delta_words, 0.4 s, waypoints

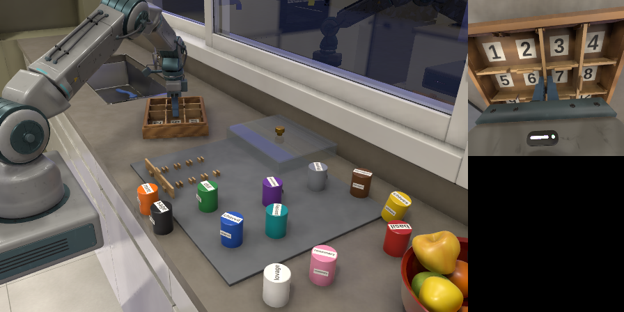R -201 527 1339, 0 100 0, -13 0 99, 5. Base. Camera 563, 0 46 89, 100 0 0

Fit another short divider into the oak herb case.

R down 5 open 14 B500500500
